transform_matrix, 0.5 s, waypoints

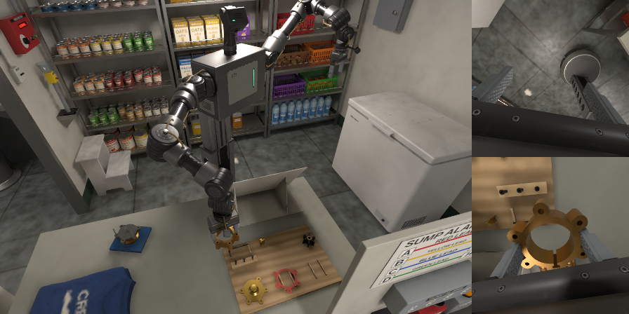R 498 -517 163, 0 0 -100, -36 -93 0, 80. L 374 517 481, 0 0 -100, 0 -100 0, 110. Base. Camera 945 -879 1023, -55 55 -63, 72 69 -4
right matrix: 0.933 -0.361 0.002 0.498 -0.361 -0.933 -0.001 -0.517 0.002 0.001 -1.000 0.163; gripper: 0.080
left matrix: 1.000 0.000 -0.002 0.374 0.000 -1.000 0.000 0.517 -0.002 0.000 -1.000 0.481; gripper: 0.110
base: 0.000 0.000 0.000

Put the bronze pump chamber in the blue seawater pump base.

right matrix: 0.933 -0.360 0.002 0.497 -0.360 -0.933 -0.001 -0.517 0.002 0.000 -1.000 0.165; gripper: 0.070
left matrix: 1.000 0.000 -0.001 0.372 0.000 -1.000 0.000 0.517 -0.001 0.000 -1.000 0.481
base: 0.011 -0.002 -0.296
